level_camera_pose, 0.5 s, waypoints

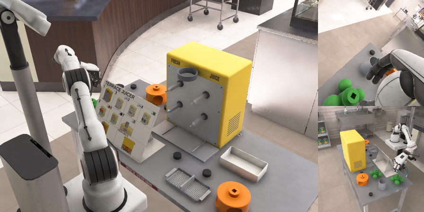R -415 945 1611, 5 100 -2, 58 -2 82, 57, tips 21 28 177, 33 105 178, 9 106 178, -14 57 94, -31 56 85. Base. Camera 1135, -1 56 83, 100 1 0
R396736653505600498558498582057t500500500i500500500m500500500r500500500l500500500 B500500500

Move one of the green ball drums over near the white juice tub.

R397749655501600500561500579057i500499500
